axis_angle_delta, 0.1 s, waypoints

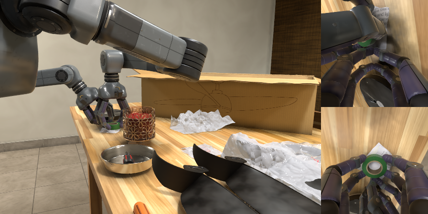R 535 -64 25, 0 0 -100, -82 58 0, 36, tips 23 -28 175, 22 28 175, -22 31 176, -22 -30 176. L 581 -10 18, 28 -54 -80, -31 74 -61, 0, tips 22 4 175, 22 -8 176, -22 -8 175, -22 5 175. Camera -379 -660 296, 91 38 -18, 39 -92 0

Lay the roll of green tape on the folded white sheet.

right position: 0.0 0.1 0.1; gripper: 2.2; thumb: -0.1 0.4 -0.2; index: 0.0 -0.8 -0.3; middle: 0.0 -1.1 -0.3; ring: 0.0 1.0 -0.3
left position: 0.0 0.0 -0.2; rotation: 0.24 0.88 0.41 0.7; gripper: 0.0; thumb: 0.0 -1.9 -1.0; index: 0.0 2.9 -1.6; middle: 0.0 2.9 -1.6; ring: 0.0 -2.8 -1.7
